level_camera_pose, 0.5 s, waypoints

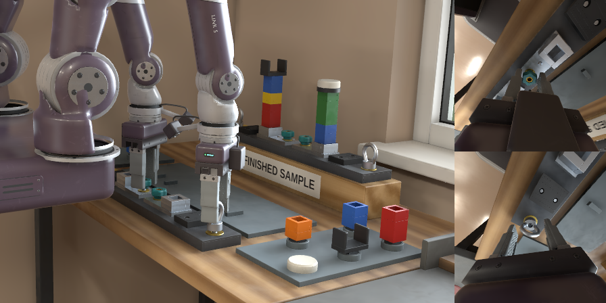R -7 386 1251, 0 100 0, 26 0 96, 56. L -153 397 1476, 0 100 0, 44 0 90, 35. Base. Camera 448, 1 22 98, 100 -4 0
R498596563500600500526500596056 L462599619500600500544500590035 B500500500

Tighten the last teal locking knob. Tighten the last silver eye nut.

R498596563500600500488500599000 L462599619500600500541500591000
